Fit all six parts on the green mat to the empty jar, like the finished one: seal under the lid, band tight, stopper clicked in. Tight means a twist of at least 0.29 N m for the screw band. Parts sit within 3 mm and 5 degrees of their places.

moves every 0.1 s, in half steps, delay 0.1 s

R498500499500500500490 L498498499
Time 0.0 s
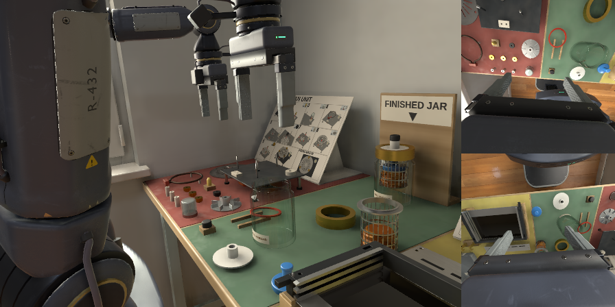C513 R514518377499600500457500590110e476465309 L490525464500600500542500409110e413466446

R512506504 L495498506
R531518512 L489500519
R552532523 L489500522
R573548533 L493498513
R582554537
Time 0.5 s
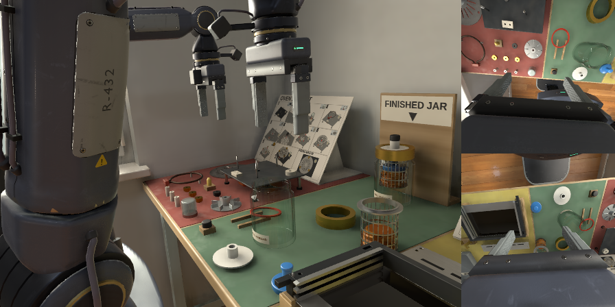C513 R522523381499600500457500590100e480465313 L488525467500600500542500409110e413466446

R583556538
R583554538
R586554538
R590554540
R591554541
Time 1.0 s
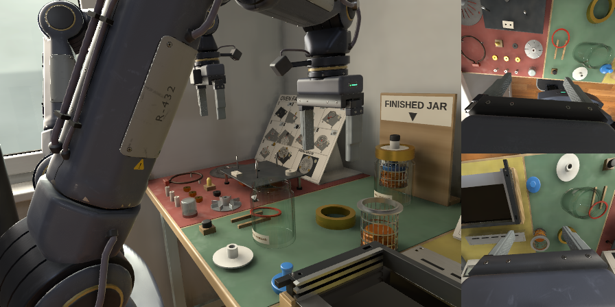C513 R544538391499600499457500590100e495471328 L488525467500600500542500409110e413466446

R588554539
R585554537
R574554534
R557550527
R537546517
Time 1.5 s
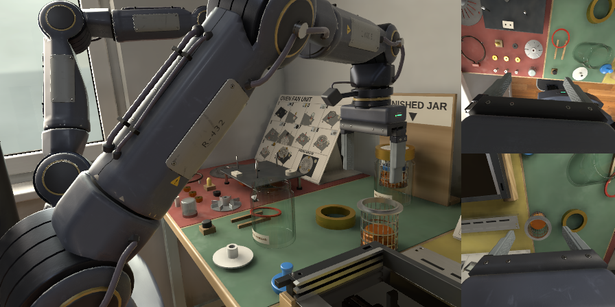C513 R566553401498600499457500590100e511485344 L488525467500600500542500409110e413466446

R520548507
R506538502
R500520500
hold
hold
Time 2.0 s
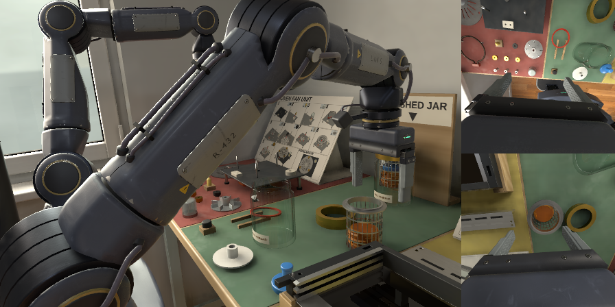C513 R570562403499600500457500590100e515490348 L488525467500600500542500409110e412466446

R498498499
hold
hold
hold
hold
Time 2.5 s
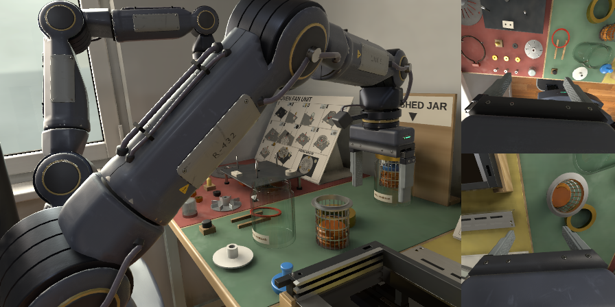C513 R570562403499600500457500590100e515490348 L488525467500600500542500409110e413466446

R497498498 L497498498
hold
L497498498
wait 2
R481492506
R461484513
R436476523
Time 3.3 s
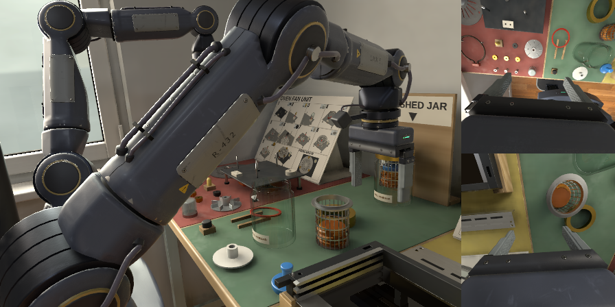C513 R569561403499600500457500590100e515490348 L488525467500600500542500409110e412466446

R423474528
R422482530
R434498524
R462518512
R485528504
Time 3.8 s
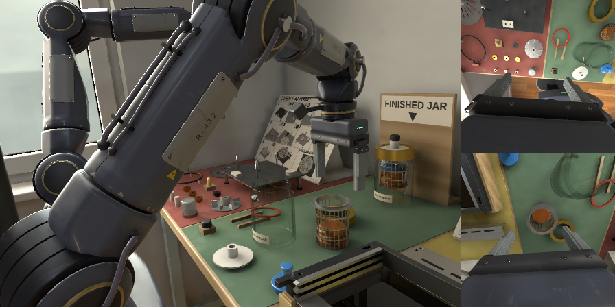C513 R550558411499600500457500590100e506482348 L488525467500600500542500409110e412466446

R496524499
hold
hold
hold
R500500497
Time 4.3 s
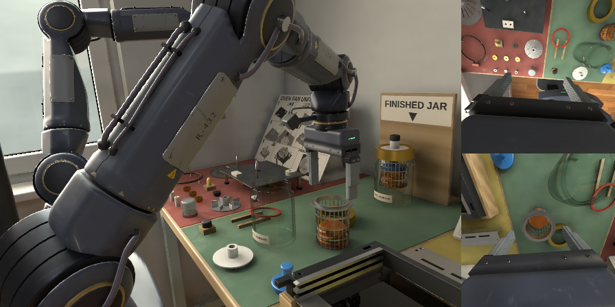C513 R549562411499600500457500590100e507482348 L488525467500600500542500409110e412466446

hold
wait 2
R498514499
R497528500
R500532500
R498524499
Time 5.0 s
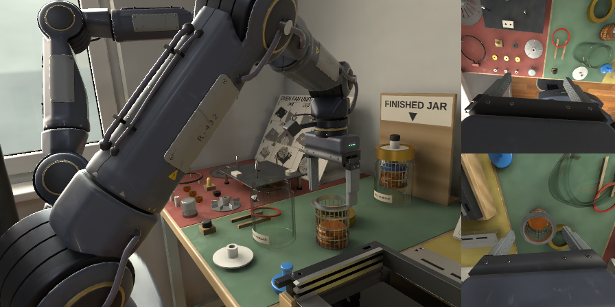C513 R549566411499600500457500590100e508483349 L488525467500600500542500409110e412466446

R498514499
R497506498
hold
hold
R498498499501500498477
hold
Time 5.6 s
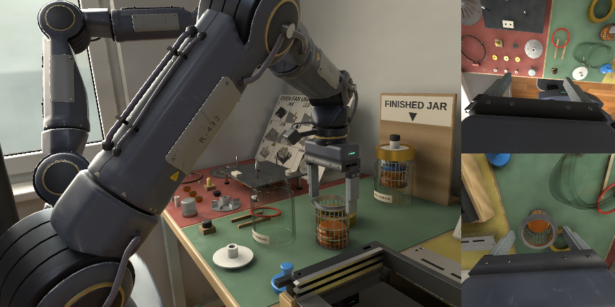C513 R549569411499600500457500590100e508484349 L488525467500600500542500409110e412466446

hold
hold
hold
hold
hold
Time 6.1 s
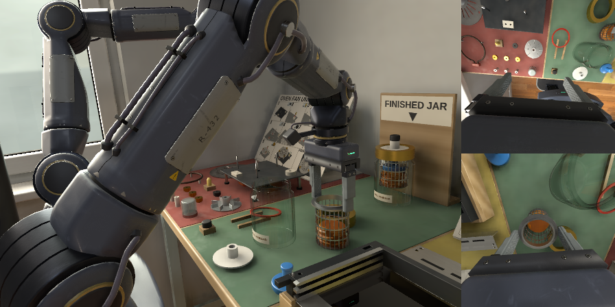C513 R549569411500600500457500590082e508484349 L488525467500600500542500409110e412466446

R500498497500500500493
R500498497500500500504
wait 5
R498476499
R497452500
R492428501
R487412501
R486402502
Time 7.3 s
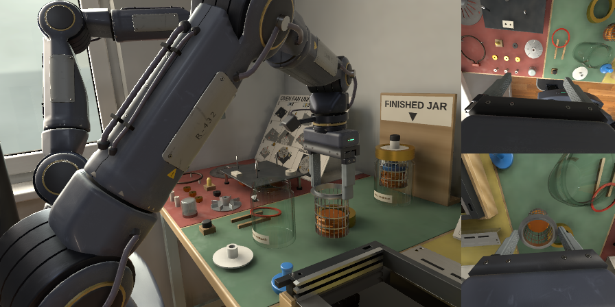C513 R548560411500600500457500590082e506482348 L488525467500600500542500409110e412466446

R482398504
R479398505
R474402506
R455418512
R429440520e476484500
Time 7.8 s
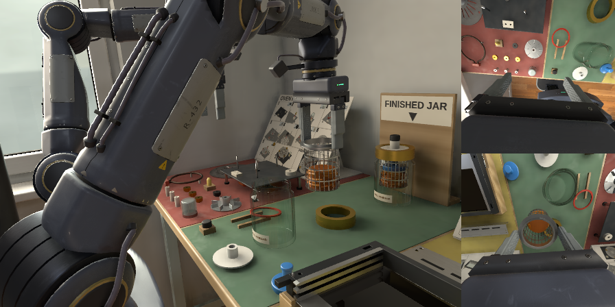C513 R544535413500600500457500590082e500477347 L488525467500600500542500409110e412466446

R412468526
R408486528
R423502521
R441510517
R467518508
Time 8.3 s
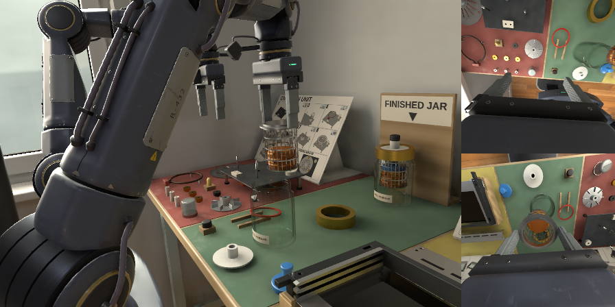C513 R523527419500600500457500590082e493472347 L488525467500600500542500409110e412466446

R486524502
R497518498
hold
R500500497
hold
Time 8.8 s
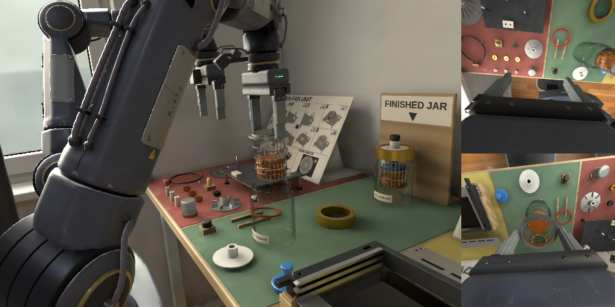C513 R519532420500600500457500590082e492472347 L488525467500600500542500409110e412466446

hold
hold
R497512498
R497530498
R498550499
R498562499
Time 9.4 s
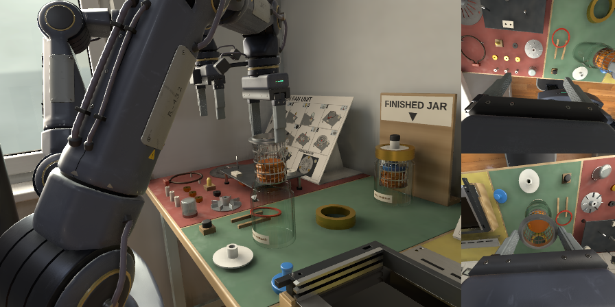C513 R519535420500600500457500590082e492472346 L488525467500600500542500409110e412466446

R498566499
R501564498
R501558498
R500546500
R497534498
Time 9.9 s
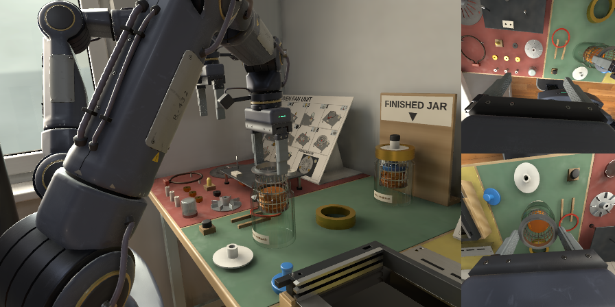C513 R519552420500600500457500590082e495474348 L488525467500600500542500409110e412466446

R497522498
R498510496
R500502497
hold
hold
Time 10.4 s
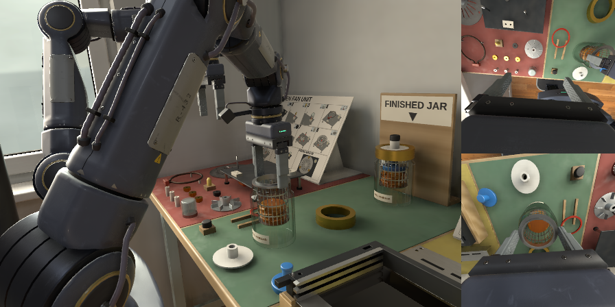C513 R519557420500600500457500590082e495475349 L488525467500600500542500409110e412466446

R498498496
R497498493500500500514
hold
hold
hold
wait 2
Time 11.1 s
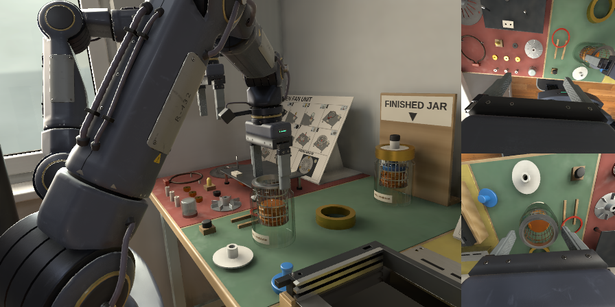C513 R519557420500600500457500590096e495475349 L488525467500600500542500409110e412466446

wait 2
R498476496
R497454488500496500500
R497454466500478500500
R498472442500456500460
R499490420500440500460
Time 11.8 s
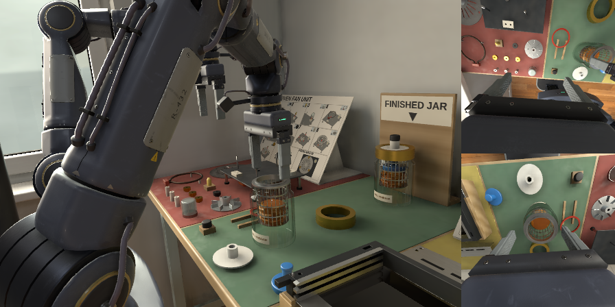C513 R519550415500600500448500585096e494472342 L488525467500600500542500409110e412466446

R497502412500432500460
R500516411500430500500
R503530418499432502460
R501542424499432502473
R497550429500430500500
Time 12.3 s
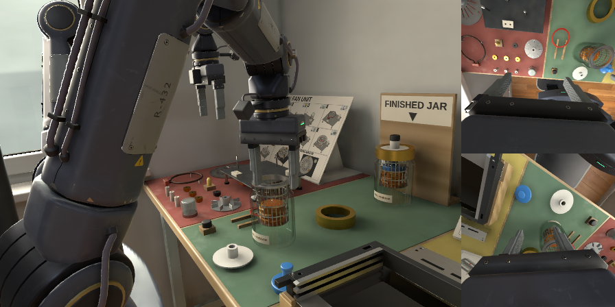C513 R519553396500600500411500546056e492469326 L488525467500600500542500409110e412466446

R497552436500430500500
R498554442500434500500
R498550452500450500500
R497546463498468499500
R498546476498484499500
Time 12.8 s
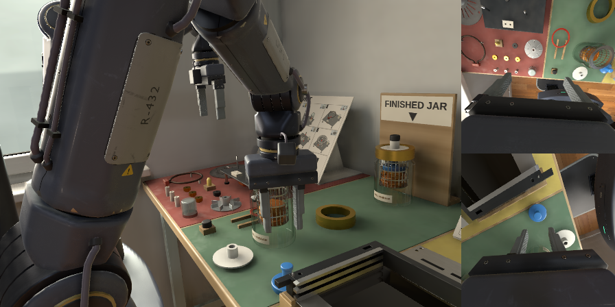C513 R519567380499600500401499490042e492470317 L488525467500600500542500409110e412466446

R497546488500494500500
R498530496
R498512499
hold
hold
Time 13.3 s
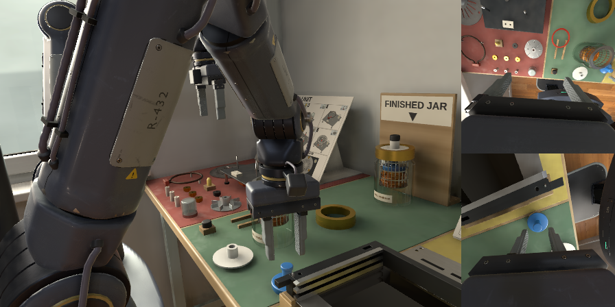C513 R519576377500600500402500482042e495471318 L488525467500600500542500409110e412466446

hold
R501514498
R503526500
R501534498
R501532498
R500526497
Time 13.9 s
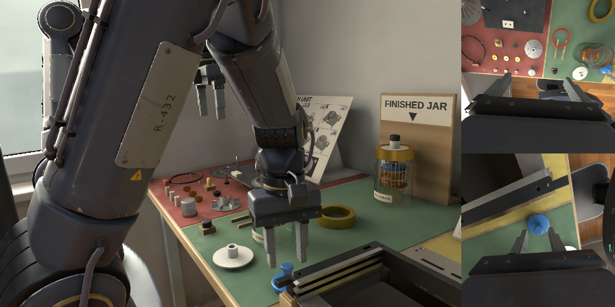C513 R520580377500600499402499482042e498472320 L488525467500600500542500409110e412466446

R498518499
R498508499
hold
hold
R498500499500500500472
hold
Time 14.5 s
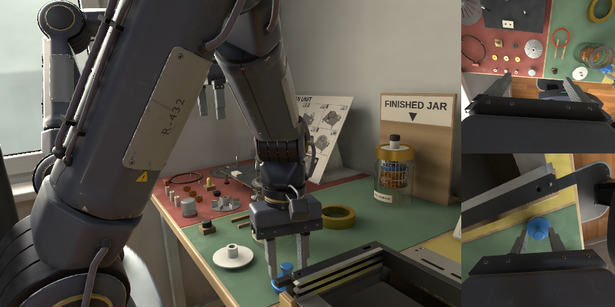C513 R520585377500600500402500482042e500473322 L488525467500600500542500409110e412466446

hold
R498498499
hold
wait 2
R498498499500500500492
hold
